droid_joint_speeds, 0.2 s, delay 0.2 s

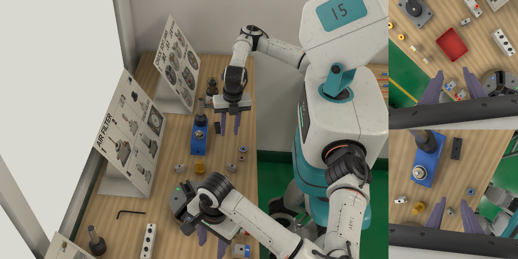R joints 94 32 -84 116 -84 96 -19, 373 -94 128, 1 0 -100, -97 -24 -1, 37. L joints 118 78 -101 106 -79 104 -91, 390 412 188, 0 0 -100, 86 -52 0, 50. Torso joints 359. Base. Camera 365 896 1105, 10 -71 -70, -99 -13 -1

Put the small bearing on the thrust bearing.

[-0.20, -0.12, -0.19, 0.28, -0.29, -0.17, 0.37, 0.71, 0.00, 0.00, 0.00, 0.00, 0.00, 0.00, 0.00, 0.61, 0.000, 0.000, 0.000, 0.00]
